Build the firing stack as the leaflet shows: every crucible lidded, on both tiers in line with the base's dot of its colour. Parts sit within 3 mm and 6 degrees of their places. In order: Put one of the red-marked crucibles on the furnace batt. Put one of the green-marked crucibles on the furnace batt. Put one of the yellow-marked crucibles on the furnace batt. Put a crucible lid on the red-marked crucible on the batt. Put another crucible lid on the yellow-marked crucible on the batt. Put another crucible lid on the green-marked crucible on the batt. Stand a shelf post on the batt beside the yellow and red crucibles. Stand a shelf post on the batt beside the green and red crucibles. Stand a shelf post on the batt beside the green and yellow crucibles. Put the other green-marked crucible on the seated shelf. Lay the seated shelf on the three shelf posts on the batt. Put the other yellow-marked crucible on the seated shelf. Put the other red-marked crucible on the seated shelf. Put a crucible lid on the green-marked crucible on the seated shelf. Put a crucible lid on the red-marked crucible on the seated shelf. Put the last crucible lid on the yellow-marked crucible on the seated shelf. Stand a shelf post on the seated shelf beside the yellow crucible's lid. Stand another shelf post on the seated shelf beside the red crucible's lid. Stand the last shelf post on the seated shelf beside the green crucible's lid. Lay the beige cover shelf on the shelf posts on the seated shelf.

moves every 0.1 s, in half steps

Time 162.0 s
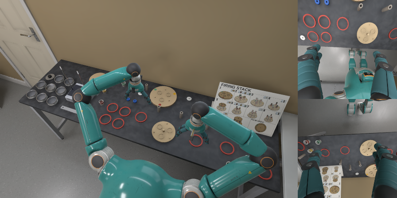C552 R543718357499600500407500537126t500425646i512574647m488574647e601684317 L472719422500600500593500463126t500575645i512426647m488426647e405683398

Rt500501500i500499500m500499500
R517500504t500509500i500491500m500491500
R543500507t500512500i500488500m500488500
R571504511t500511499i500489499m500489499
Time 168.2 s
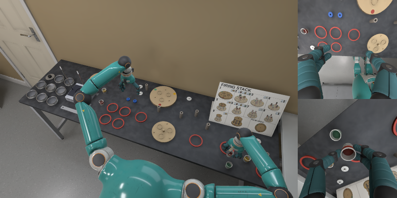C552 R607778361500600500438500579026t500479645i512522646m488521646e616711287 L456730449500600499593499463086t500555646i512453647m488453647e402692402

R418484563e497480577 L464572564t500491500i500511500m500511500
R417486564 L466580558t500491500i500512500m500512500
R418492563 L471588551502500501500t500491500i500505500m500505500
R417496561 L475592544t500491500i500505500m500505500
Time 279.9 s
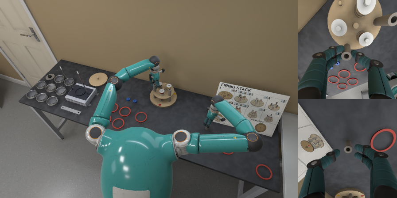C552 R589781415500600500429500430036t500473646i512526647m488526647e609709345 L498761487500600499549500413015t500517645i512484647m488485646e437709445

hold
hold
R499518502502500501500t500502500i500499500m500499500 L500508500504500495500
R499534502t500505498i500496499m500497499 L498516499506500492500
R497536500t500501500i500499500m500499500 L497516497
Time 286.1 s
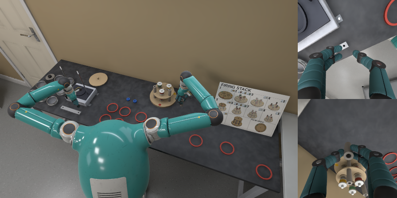C552 R543762450500600500417500444014t500485645i512515646m488516646e572709380 L349772456500600500561500420026t500522645i512479647m488479646e304709400

B511535519
Rt500504499i500498500m500496499 B510533518
Rm500497499 B510531517
B509528516
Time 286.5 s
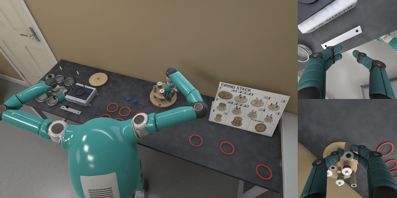C552 R523762460500600500420500440014t500484646i512515647m488516646e556709391 L329772455500600500565500424026t500522645i512479647m488479646e287709396

B507524514
B506520511
B505515508
B504511506
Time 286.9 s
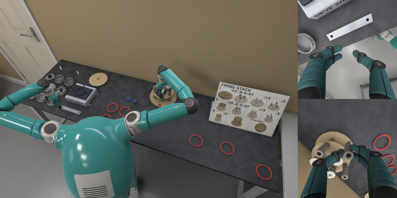C552 R511762465500600500422500437014t500484646i512515647m488516646e545709398 L318772454500600500567500426026t500522645i512479647m488479646e276709393

B502506504
hold
hold
hold
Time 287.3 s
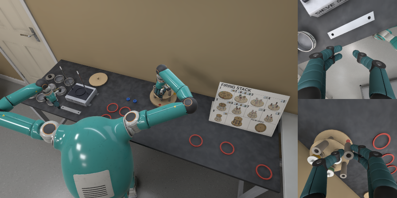C552 R510762466500600500423500437014t500484646i512515647m488516646e543709399 L317772454500600500568500426026t500522645i512479647m488479646e274709393

hold
hold
R502482504500514500500
R504466511500530500500
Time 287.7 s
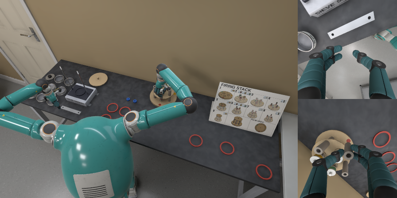C552 R510760466500600500418500443014t500484646i512515647m488516646e543709400 L317772454500600500568500426026t500522645i512479647m488479646e274709393

R506458528500534500500
R512458543500534500500
R514464555499534502500
R516474559500534500500
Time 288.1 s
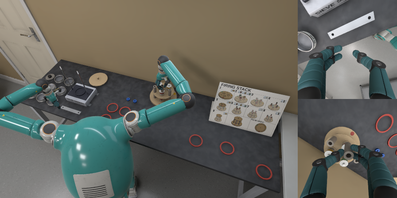C552 R513751476499600500406499466014t500484646i512515647m488516646e542709408 L317772454500600500568500426026t500522645i512479647m488479646e274709393

R518486564500534500500
R518492566500534500500
R518500566500534500500
R518508564501534498500
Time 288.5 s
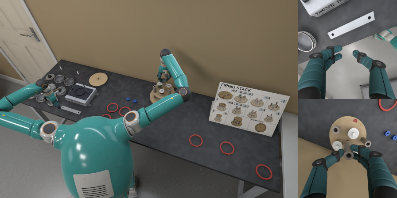C552 R517750491499600499400499491014t500484646i512515647m488516646e538710420 L317772454500600500568500426026t500522645i512479647m488479646e274709393

R517516562501534498500i500497499m500496499
R515524561500534500500t500505498i500496499m500495498
R514534553500534500500
R513540544503534500500
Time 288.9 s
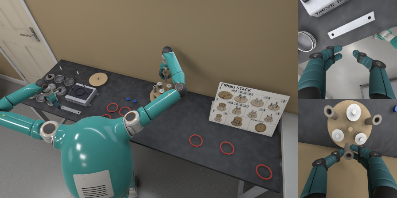C552 R520757503499600499402499517013t500485645i512515647m488516646e534713431 L317772454500600500568500426026t500522645i512479647m488479646e274709393

R509540528503534500500
R504534514501532498500t500503499i500498499m500497499e497500503
R502520504500520500500
Rt500504499
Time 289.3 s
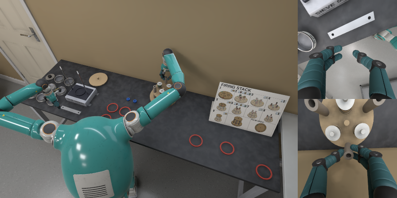C552 R521763506499600500407499536014t500484646i512515647m488516646e533714433 L317772454500600500568500426026t500522645i512479647m488479646e274709393

hold
R500500500
R499502502
R499508502501500498500
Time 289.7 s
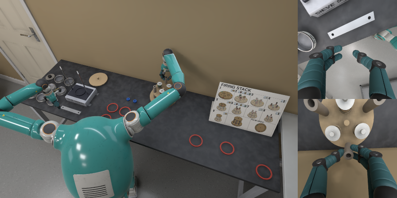C552 R521763506499600500407499535014t500484646i512515647m488516646e533714433 L317772454500600500568500426026t500522645i512479647m488479646e274709393

R497516503500500497500
R499518502
R499516502
R500512500
